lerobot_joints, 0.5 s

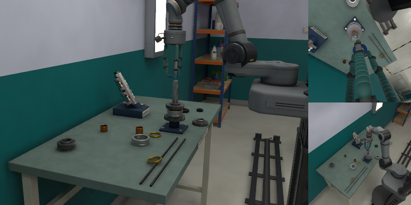R joints -16 41 16 104 -19 71 44, 515 -96 287, 0 0 -100, -100 -3 0, 49. Torso joints 804. Base. Camera 116 1285 516, 32 -91 -25, -94 -34 2
{"j1.pos": -16.1, "j2.pos": 40.9, "j3.pos": 16.2, "j4.pos": 103.5, "j5.pos": -19.2, "j6.pos": 70.6, "j7.pos": 43.6, "grip.pos": 38, "t1.pos": 804.0, "forward.pos": 0.0, "left.pos": 0.0, "turn_left.pos": 0.0}

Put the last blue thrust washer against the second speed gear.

{"j1.pos": -13.1, "j2.pos": 42.5, "j3.pos": 18.4, "j4.pos": 104.6, "j5.pos": -18.2, "j6.pos": 66.6, "j7.pos": 40.5, "grip.pos": 31, "t1.pos": 804.0, "forward.pos": 0.0, "left.pos": 0.0, "turn_left.pos": 0.0}
